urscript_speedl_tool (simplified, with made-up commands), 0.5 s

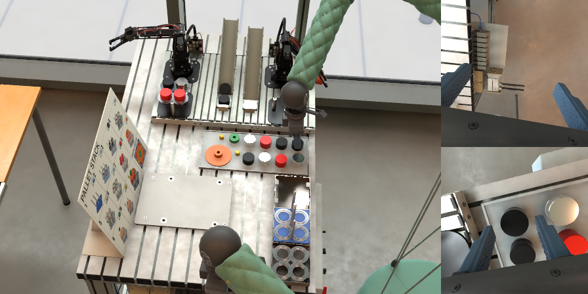R 255 1579 1312, 14 99 -1, -10 0 -99, 54. L -3 1325 636, 0 100 0, -21 0 -98, 110. Base. Camera 1601, 0 78 63, 100 0 0

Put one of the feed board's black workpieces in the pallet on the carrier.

right: speedl(in_tool([-0.005, -0.001, 0.041, 0.00, 0.00, 0.00]), a=5)
right: rq_move(130)
left: speedl(in_tool([0.001, -0.001, -0.001, 0.00, 0.00, 0.00]), a=5)
left: rq_move(0)
set_base([0.000, 0.000, 0.000])
